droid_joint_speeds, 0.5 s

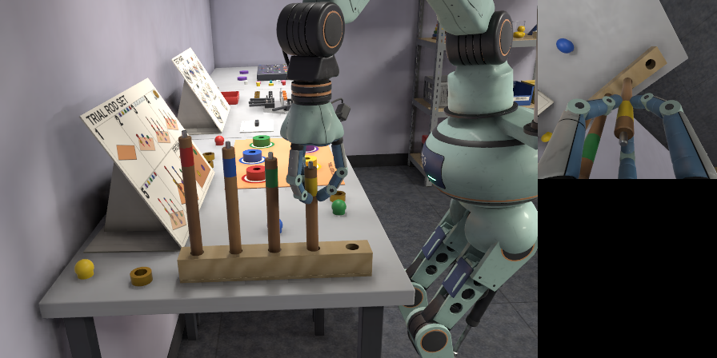R joints -47 44 72 -6 58 -61, 410 449 141, 0 0 -100, -35 94 0, 13, tips 0 -17 144, 11 6 144, -12 7 144. Torso joints 285. Base. Camera 470 1145 433, 1 -94 -35, -100 0 -4

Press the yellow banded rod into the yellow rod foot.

[-0.01, -0.09, -0.06, 0.01, 0.14, -0.01, 0.94, 0.000, 0.000, 0.000, 0.000, 0.000, 0.000, 0.000, 0.000, 0.000, 0.000, 0.000, 0.000, 0.000]
